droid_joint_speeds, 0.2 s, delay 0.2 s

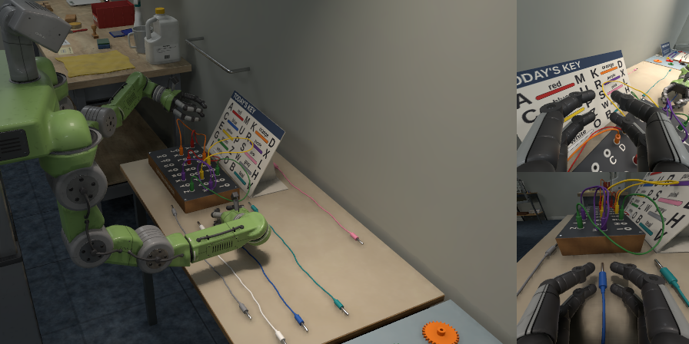R joints -3 1 49 40 100 -102 33, 547 60 27, 3 93 -38, 100 -4 0, 21, tips 18 -18 146, 18 18 147, -18 19 147, -18 -18 147. L joints 48 28 55 16 112 -117 48, 625 446 220, 68 -67 -30, -70 -71 0, 21, tips 18 19 147, 18 -19 146, -18 -19 147, -18 19 146. Torso joints 627. Base. Camera -61 -1358 1051, 40 78 -49, 89 -45 1

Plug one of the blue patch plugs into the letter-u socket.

[0.00, 0.00, 0.00, 0.00, 0.00, 0.00, 0.00, 0.95, 0.000, 0.015, 0.000, 0.000, -0.016, 0.000, 0.000, -0.019, 0.001, 0.000, 0.013, -0.002, 0.00, 0.00, 0.00, 0.00, 0.00, 0.00, 0.00, 0.83, 0.000, 0.000, 0.000, 0.000, 0.000, 0.000, 0.000, 0.000, 0.000, 0.000, 0.000, 0.000, 0.000, 0.000, 0.000, 0.00]
